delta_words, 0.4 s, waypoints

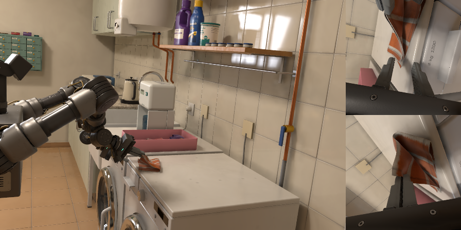R -103 457 1454, 79 41 45, -52 85 13, 2. L -169 497 1534, 92 39 4, -38 91 -14, 33. Base. Camera 1375, 2 18 98, 100 -8 0

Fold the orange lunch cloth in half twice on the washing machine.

R left 3 down 4 tipnear 1 cw 1 tipright 1 close 2 L right 0 B500500500
